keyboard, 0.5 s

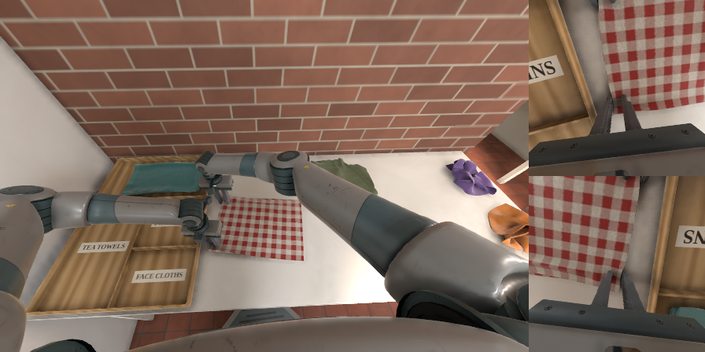R -186 767 475, 7 100 0, -100 7 6, 22. L -202 767 275, 7 100 0, 100 -7 -6, 21. Base. Head -7 51. Camera 1581, 0 77 63, 100 0 0

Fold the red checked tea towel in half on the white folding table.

R> d6 s1 x6 L> d5 f1 x7
